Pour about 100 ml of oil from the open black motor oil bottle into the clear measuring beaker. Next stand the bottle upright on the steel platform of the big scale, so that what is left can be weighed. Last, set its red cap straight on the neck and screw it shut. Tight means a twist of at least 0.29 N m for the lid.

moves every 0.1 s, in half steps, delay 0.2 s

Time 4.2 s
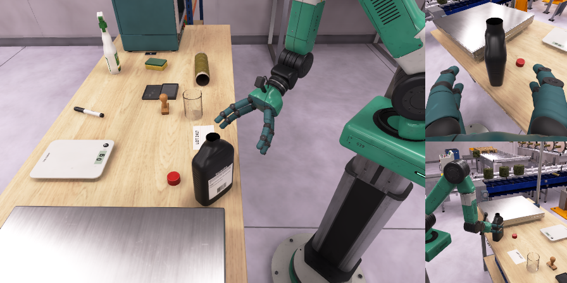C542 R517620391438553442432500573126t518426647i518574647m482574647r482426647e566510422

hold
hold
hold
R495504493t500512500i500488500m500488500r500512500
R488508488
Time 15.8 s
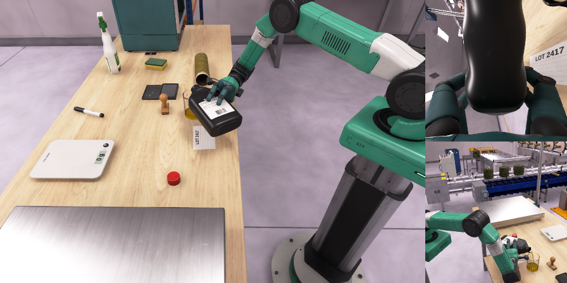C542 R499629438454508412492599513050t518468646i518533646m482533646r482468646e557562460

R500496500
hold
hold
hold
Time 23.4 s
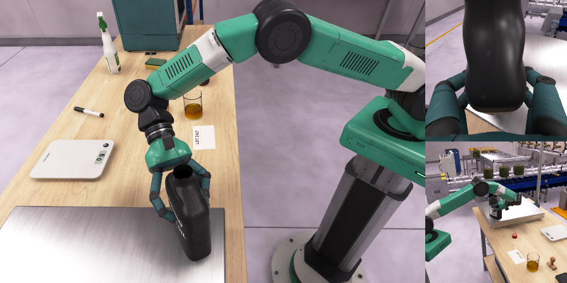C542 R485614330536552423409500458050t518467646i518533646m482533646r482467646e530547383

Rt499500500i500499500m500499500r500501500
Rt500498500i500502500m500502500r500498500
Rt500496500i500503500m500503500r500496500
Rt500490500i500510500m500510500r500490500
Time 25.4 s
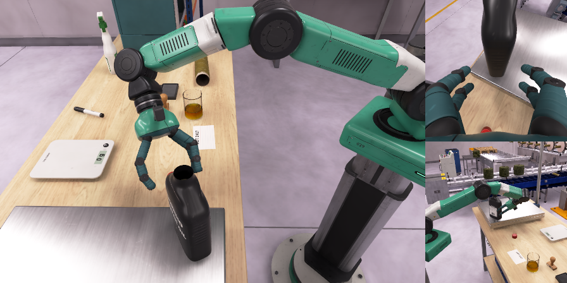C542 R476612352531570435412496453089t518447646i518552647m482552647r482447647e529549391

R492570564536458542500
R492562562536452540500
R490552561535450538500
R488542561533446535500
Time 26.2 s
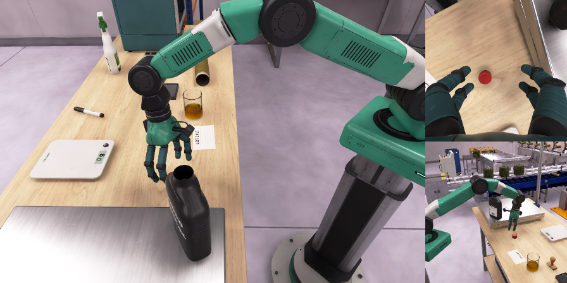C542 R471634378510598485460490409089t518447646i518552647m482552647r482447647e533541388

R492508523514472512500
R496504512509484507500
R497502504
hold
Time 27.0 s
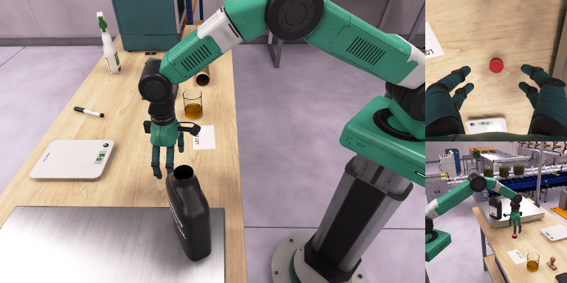C542 R468637385500600500486500401089t518447646i518552647m482552647r482447647e535537387

R500546500i500488500m500488500r500512500
R500560500t500505500i500495500m500495500r500505500
R500564500t500503500i500495500m500495500r500505500
R500558500t500503500i500495500m500495500r500505500
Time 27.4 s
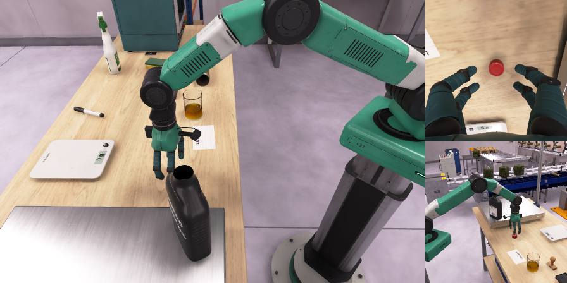C542 R469642385500600500485500401065t518459646i518540647m482540647r482459647e534539387

R500542500t500504500r500505500
R500526500t500505499i500494499m500494499r500506499
Rt500516497i500478495m500478495r500522495
Rt500505500i500492499m500492499r500508499
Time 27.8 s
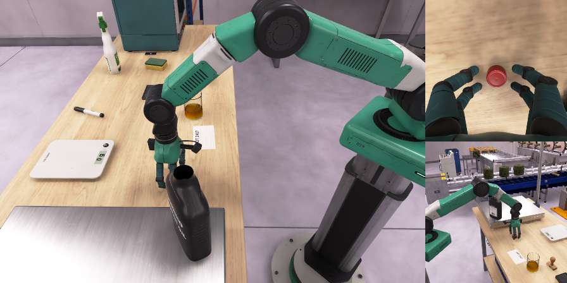C542 R468652385500600500485500401056t518463646i518536647m482535647r482464647e531546387

Rt500497501i500505501m500505501r500495501
hold
hold
hold
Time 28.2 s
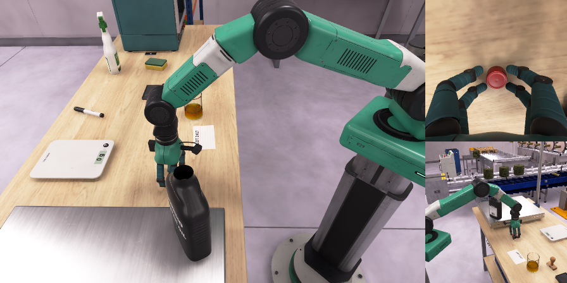C542 R469653385500600500485500401045t518468646i518529646m482529646r482471646e530546387

Rt500505500i500495500m500495500r500505500
Ri500495500m500495500r500505500
Ri500495500m500495500r500505500
Rt500505500i500495500m500495500r500505500
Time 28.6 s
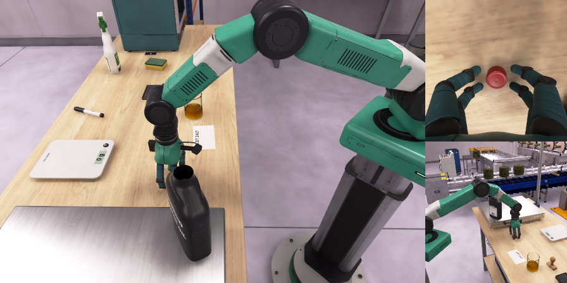C542 R469653385500600500485500401046t518469647i518531647m482531647r482469647e530546387

Rt500505500i500495500m500495500r500505500
Rt500505500i500495500m500495500r500505500
Rt500505500i500495500m500495500r500505500
Rt500505500i500495500m500495500r500505500
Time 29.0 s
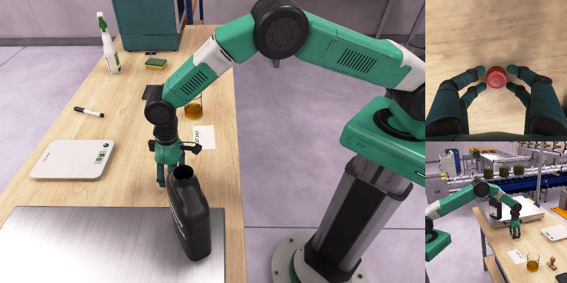C542 R469653385500600500485500401036t518474647i518526647m482526647r482474647e530546387

Rt500505500i500495500m500495500r500505500
Rt500505500i500495500m500495500r500505500
Rt500505500i500495500m500495500r500505500
Rt501500500i500495500m500495500r500505500
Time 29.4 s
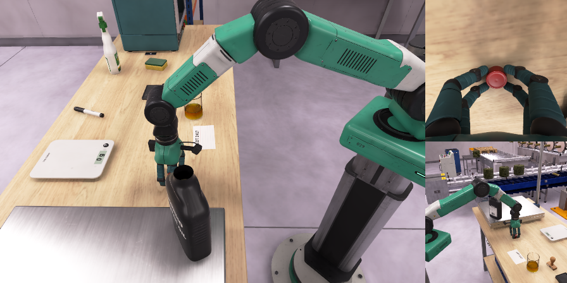C542 R469653385500600500485500401025t518480646i518521647m482521647r482479647e530546387

R500494500i500499500m500500499r500502500
R500484500t500506498i500492497m500492497r500507497
R500462500t500512496i500486494m500486494r500514494
R500436498500498500500i500486494m500485495r500514494
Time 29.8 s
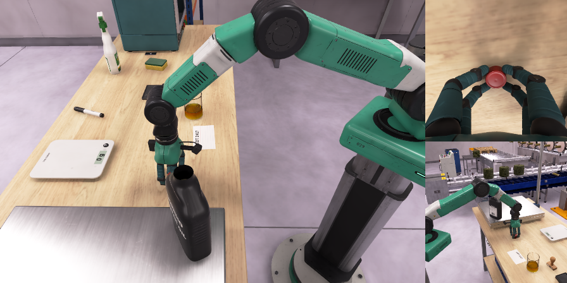C542 R469652385500600500485500401021t519481647i518518647m482519646r482482647e531546387

R501410494500494500500r500513495
R502392486500488500500
R504384476500480500500
R503382466500470500500
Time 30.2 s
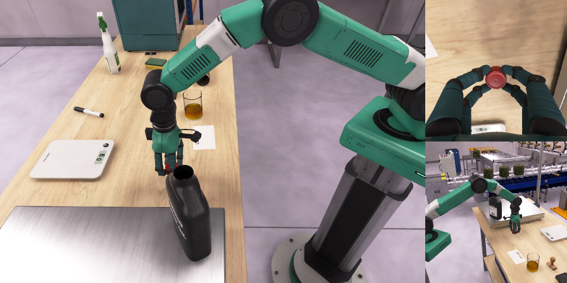C542 R469639384500600500488500401018t519483646i518517646m482517646r482483646e533540387

R506386459500462498500i500486495m500486495r500514495
R505386452500456498500t499510496m500485494
R508388449500454498500t499512496i500484494m500483494r500517494
R510386449500454500500t499512495i500483493m500482493r500518493
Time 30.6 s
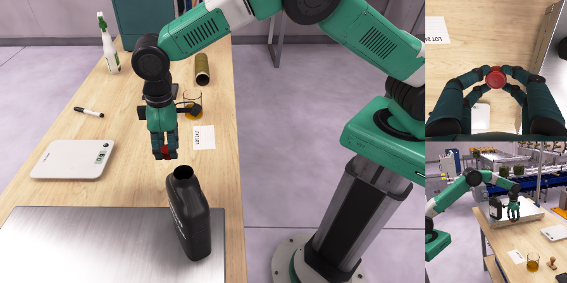C542 R470617378500600500508500400017t519483646i518516646m482517646r482483646e540529384

R512388449500454500500t499513495i500482493m500481493
R512392449500452500500
R513400445500450500500
R513412443500448500500
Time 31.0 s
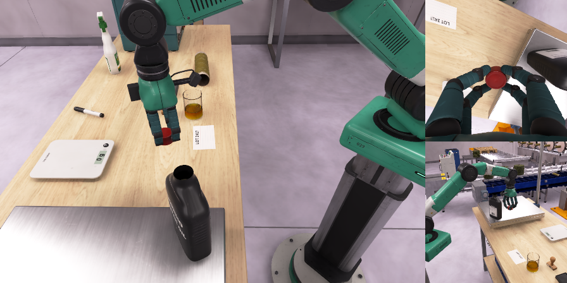C542 R472595368500600500538500407016t519484646i518516646m482516646r482484646e545523379

R517428442500446498500
R517444440500442498500
R520456438500440498500
R522462435500440500500
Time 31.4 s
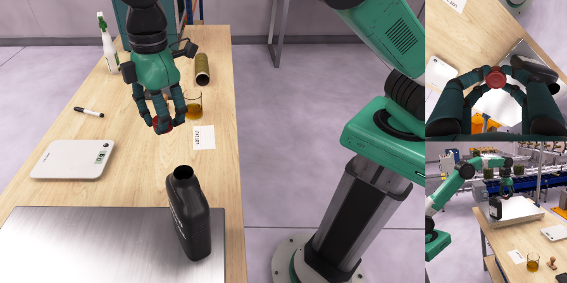C542 R474579357500600500567500426016t519484646i518516646m482516646r482484646e548521374

R524466435500440500500
R524472437500440500500
R524482439498438500500
R528494440498438500500
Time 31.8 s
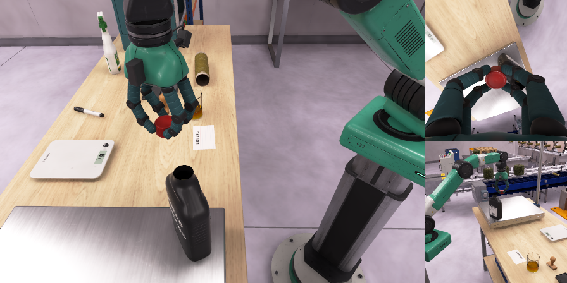C542 R479572345500600500591500458016t519484646i518516646m482516646r482484646e550520368

R527504442498442500500
R526512447500448500500
R520516461500460500500
R512514474500472500500
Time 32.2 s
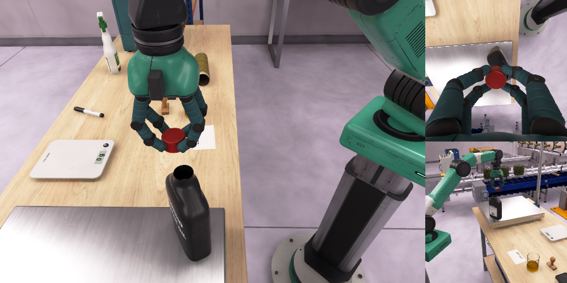C542 R484571332500600500600500500016t519484646i518516646m482516646r482484646e553519361

R508508485500484500500
R503504492
R500502498500498500500
hold
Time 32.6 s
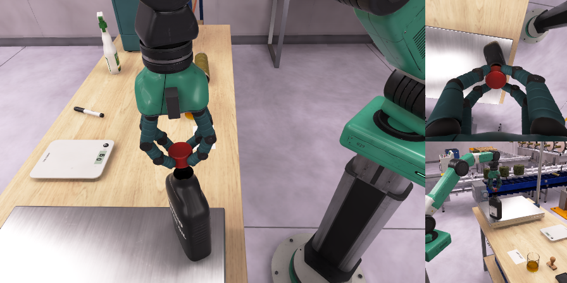C542 R486573329500600500599500514016t519484646i518516646m482516646r482484646e555519360

hold
R500504500
R500508498
R500516498
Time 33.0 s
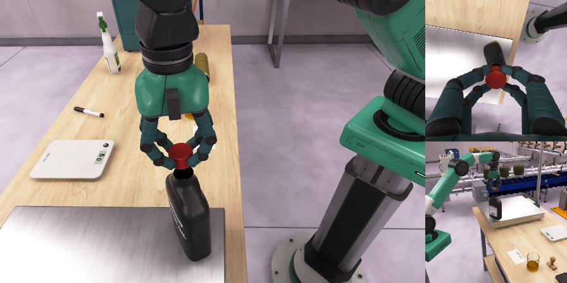C542 R486573329500600500599500514016t519484646i518516646m482516646r482484646e555518360

R500524498
R500526500
R500524500
R500520500
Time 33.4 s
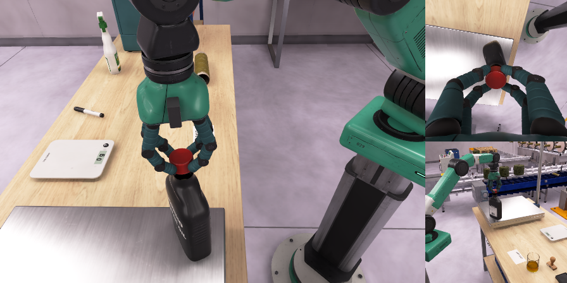C542 R486577328500600500599500514016t519484646i518516646m482516646r482484646e555518359

R500520500i500483494m500481492
R500516500
R500512500500502500500
R500508500500514500500
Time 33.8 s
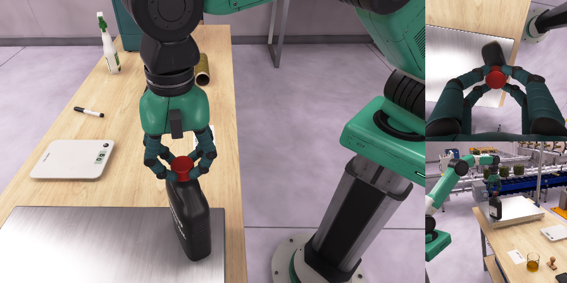C542 R486581328500600500599500514016t519484646i518516646m482516646r482484646e555518360

R498508500500532500500
R498508500500560500500
R498508500500584498500
R498508500500602498500
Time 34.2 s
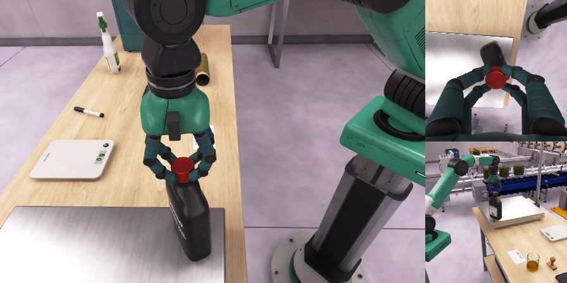C542 R486581328499600500600501501016t519484646i518516646m482516646r482484646e555518360

R498510502500612498500
R498508502500618500500
R498508502500622500500
R498508502500622500500
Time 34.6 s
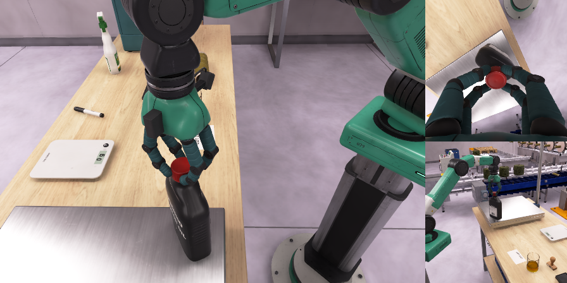C542 R486581328500600500580500440016t519484646i518516646m482516646r482484646e555518359

R498508502500622500500
R498508502500620500500
R498508502500618500500
R498508502500620500500
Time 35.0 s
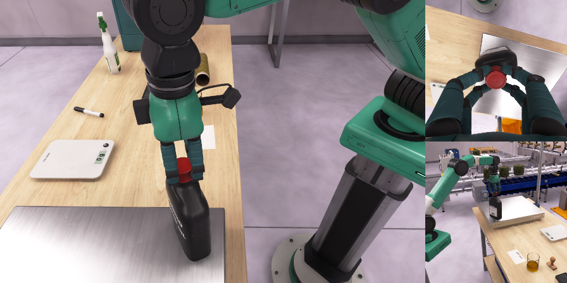C542 R486581328499600500513500401016t519484646i518516646m482516646r482484646e555518360

R500508502500622500500
R500508502500622500500
R500508502498620500500
R498508502498618500500
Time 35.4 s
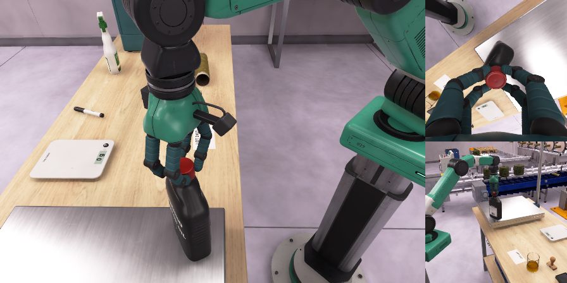C542 R486582328499600500432500427016t519484646i518516646m482516646r482484646e555518360

R500508502500620498500
R500508502500620498500i501484494m501481492r501516494
R500508502500618498500
R500508502500596500500
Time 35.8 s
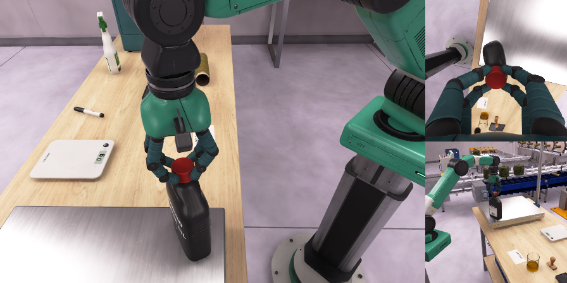C542 R486582328500600500401500485016t519484646i518516646m482516646r482484646e555518360

R500508502500570500500
R500508502502540500500
hold
hold
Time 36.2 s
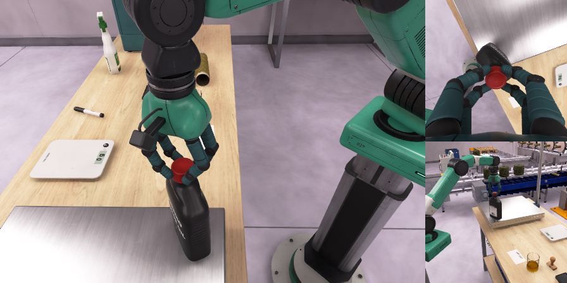C542 R486582328499600499409500541016t519484646i518516646m482516646r482484646e555518360

hold
R500512500500516498500t499521490i501471486m501470484r501529486
R500518500500534498500t499531481i501458472m501457470r501542473
R500522500500544498500t499532480i501457471m501456469r501543472
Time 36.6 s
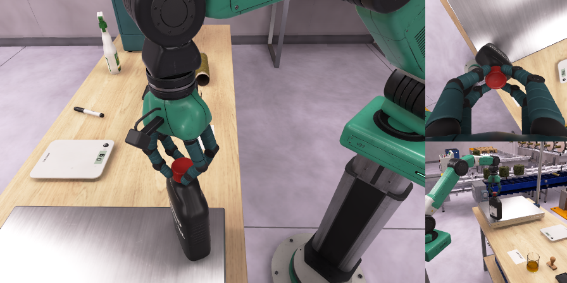C542 R486582329499600500411499545016t519484646i518516646m482516646r482484646e555518360

R500526500500546500500i501457471m501456469r501543471
R500530500500546498500t498530482i500457470m500457470r500543470
R500534500500548498500
R498538500501546496500
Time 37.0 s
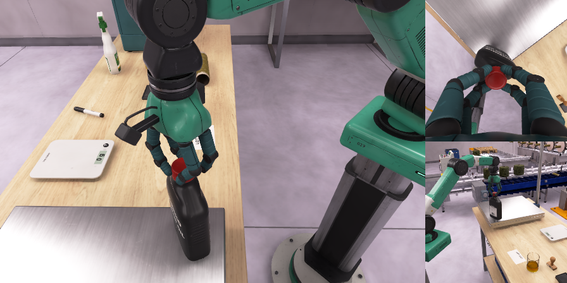C542 R486582329498600500426499567013t520486644i518515645m482515645r482484645e555518360

R498542498499546496500
R498542500499546496500
R498542500499546496500
R498542498501546496500
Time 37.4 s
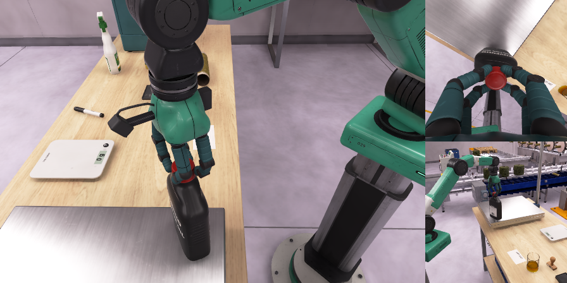C542 R486583329498600500449499586012t520487644i518515645m482515645r482484645e555518360

R499540496501546496500
R499540496501546496500
R499540496498548498500
R499540496498548498500
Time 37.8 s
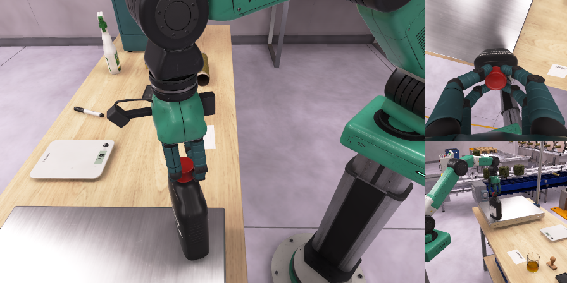C542 R486583329498600500476499597012t520487644i518515645m482515645r482484645e555518360

R499540496498546498500
R497540495501532496500
hold
hold
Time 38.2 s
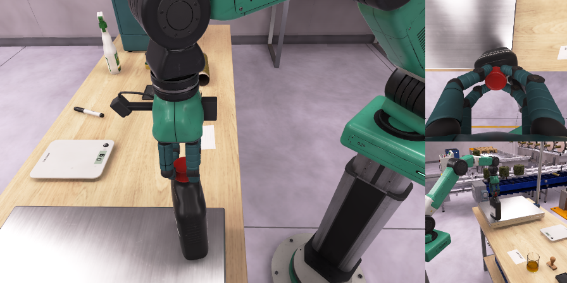C542 R487583329498600500505500600012t520487644i518515645m482515645r482484645e555517360

hold
R497528495
R497518495
R497510495498502498500
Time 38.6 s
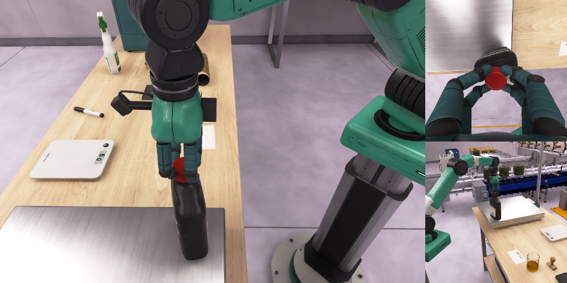C542 R487583329499600500506500600012t520487644i518515645m482515645r482484645e555518360

R497504495
R496502497498500500500
hold
R498502498
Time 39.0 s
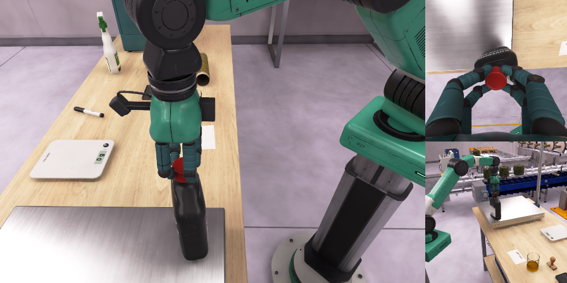C542 R486583329500600500506500600012t520487644i518515645m482515645r482485645e555518360

hold
hold
Rt499515493i500475488m500476488r500524488
R500502498500500500500t500501500i500499500m500499500r500501500
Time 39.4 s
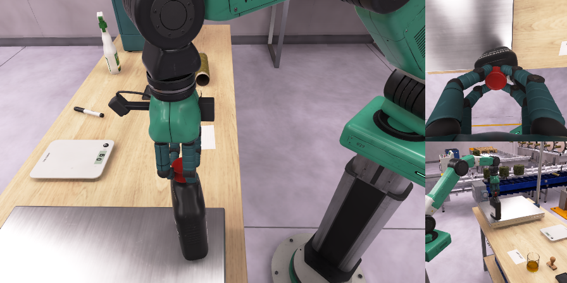C542 R486583329500600500506500600012t520487644i518515645m482515645r482485645e555518360

Rt500498500i500502500m500502500r500498500
R498504498t499496500i500504500m500504500r500496500
Rt499489500i500511500m500511500r500489500
Rt499472501i500526500m500526500r500473500
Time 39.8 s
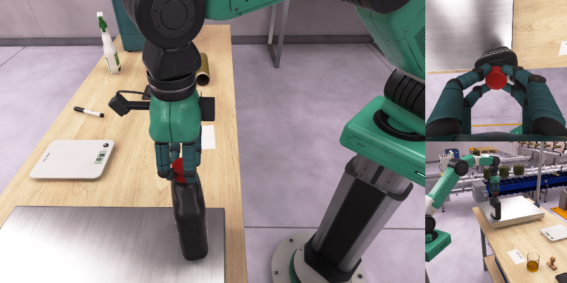C542 R486582329500600500506500600017t521485645i518518646m482517645r482483645e555518360

Rt498470501i500530499m500531500r500475501
Rt499483501i500517500m500520500r500484501
Rt499496501i500505501m500506501
Ri500498501m500498501
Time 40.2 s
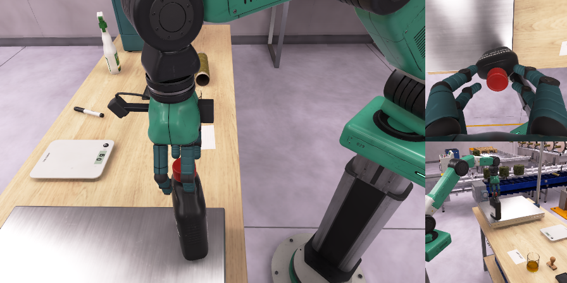C542 R486583328500600500506500600070t519457646i518543646m482543646r482459646e555518360

R500496500
R502488500m500498500
R504476503
R506462503m500499500
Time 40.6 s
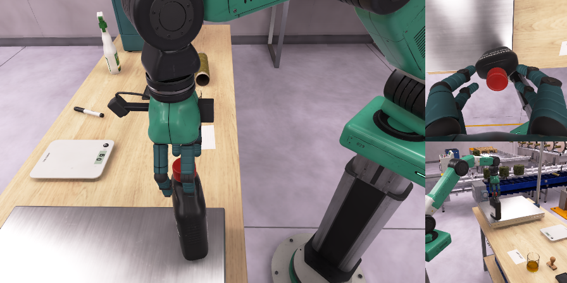C542 R486582329500600500506500600071t519457647i518544647m482544647r482457647e555518360

R513448506
R526436512
R545432521
R562432528
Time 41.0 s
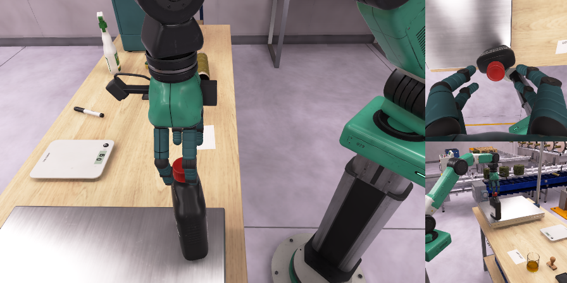C542 R488575329500600500506500600070t519457647i518543647m482543647r482457647e556517360

R570442531
R570450531
R558464527
R542474519
